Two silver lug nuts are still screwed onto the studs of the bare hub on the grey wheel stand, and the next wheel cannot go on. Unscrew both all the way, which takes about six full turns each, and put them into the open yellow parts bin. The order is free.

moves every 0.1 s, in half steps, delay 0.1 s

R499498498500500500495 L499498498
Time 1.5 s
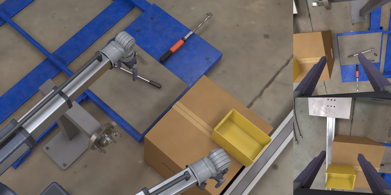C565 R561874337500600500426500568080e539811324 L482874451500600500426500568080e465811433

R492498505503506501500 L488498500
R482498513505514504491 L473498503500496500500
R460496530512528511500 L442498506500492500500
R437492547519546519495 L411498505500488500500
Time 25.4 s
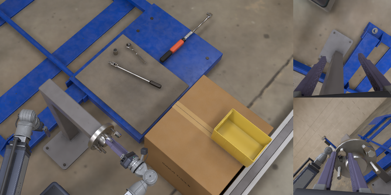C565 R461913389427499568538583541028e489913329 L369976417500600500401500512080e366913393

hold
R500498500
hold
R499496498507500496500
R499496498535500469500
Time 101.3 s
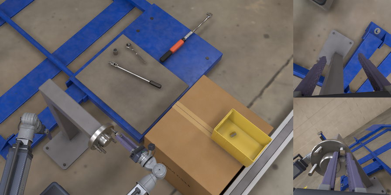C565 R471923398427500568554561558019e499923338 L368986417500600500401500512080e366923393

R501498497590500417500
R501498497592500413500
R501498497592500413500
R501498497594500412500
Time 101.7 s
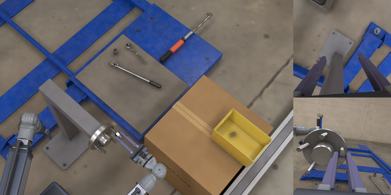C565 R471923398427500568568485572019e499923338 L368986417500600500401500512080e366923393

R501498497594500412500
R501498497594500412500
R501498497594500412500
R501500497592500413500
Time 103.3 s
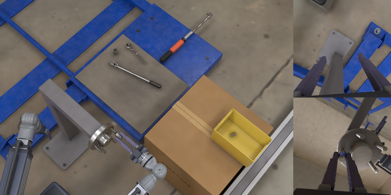C565 R471923398427500568440548436019e499923338 L368986417500600500401500512080e366923393

R504498495592502413500
R506498494586500419500
R506498494557500448500
R504498495526500477500
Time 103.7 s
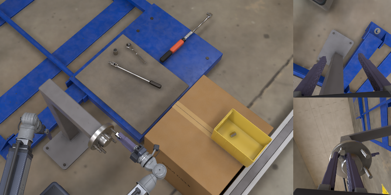C565 R471923398427500568483597482019e499923338 L368986417500600500401500512080e366923393

hold
hold
R504498495500500500515
R504498495500500500509
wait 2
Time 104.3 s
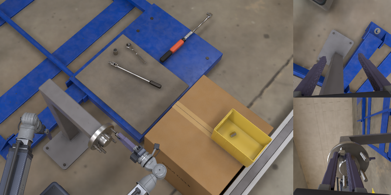C565 R471923398427500568489599488019e499923338 L368986417500600500401500512080e366923393

hold
R502500499
R502500499494500506500
R500498500465500534500
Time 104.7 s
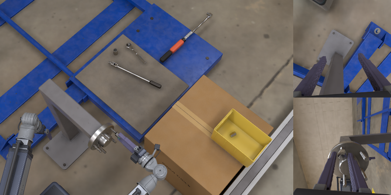C565 R472923397427500568488598487028e500923337 L368986417500600500401500512080e366923393

R500498500432500564500
R501500502412500582500
R501500502408500587500
R499500503406500588500
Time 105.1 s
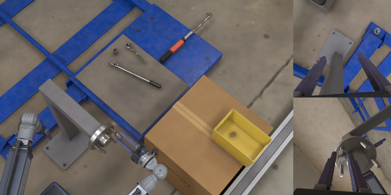C565 R472923398427500568451570448028e500923337 L368986417500600500401500512080e366923393

R498498501406500588500
R500500500408500587500
R499500498408500587500
R499500498408500587500
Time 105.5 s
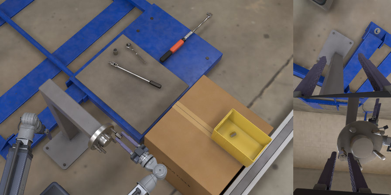C565 R472923398427500568432489428028e500923337 L368986417500600500401500512080e366923393

R500498500408500587500
R500498500408500587500
R500500500408500587500
R500500500408500587500
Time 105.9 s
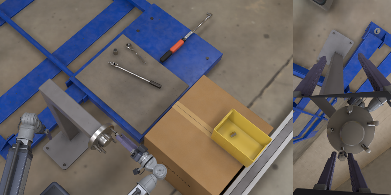C565 R472923398427500568462417460028e500923337 L368986417500600500401500512080e366923393

R500498500408500587500
R498498501408500587500
R498498501406500588500
R500498500406500588500
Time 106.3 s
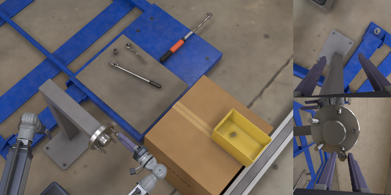C565 R471924398427500568518404520028e499923338 L368986417500600500401500512080e366923393

R500498500406500588500
R500498500408500587500
R500498500410500586500
R500498500406500588500
